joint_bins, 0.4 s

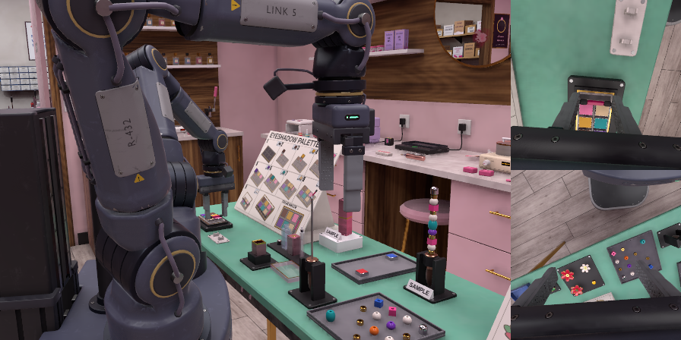R joints -36 -5 -15 105 -20 87 24, 322 -205 293, 0 0 -100, 0 100 0, 110. L joints -65 -21 -125 106 -35 48 66, 177 574 46, 0 0 -100, -94 -34 0, 44. Torso joints 530. Base. Camera 134 -828 451, 12 97 -19, 99 -12 -2

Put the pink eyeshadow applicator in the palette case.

128 128 128 128 128 128 128 255 127 127 127 129 126 127 130 95 128 128 128 128
